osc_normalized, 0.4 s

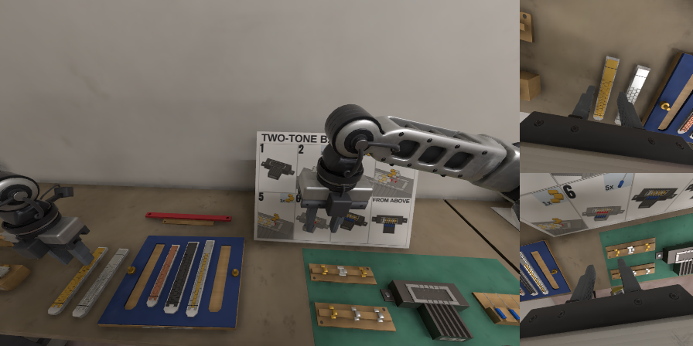R 319 -229 152, 0 0 -100, -35 -94 0, 39. L 480 299 53, 0 0 -100, -36 -93 0, 40. Base. Camera 123 -28 469, 76 -26 -59, -32 -95 0

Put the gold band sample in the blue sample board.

[0.000, 0.000, 0.000, 0.000, 0.000, 0.000, 0.29, 0.016, 0.009, -0.189, 0.000, 0.000, 0.000, 0.27, 0.000, 0.000, 0.000]
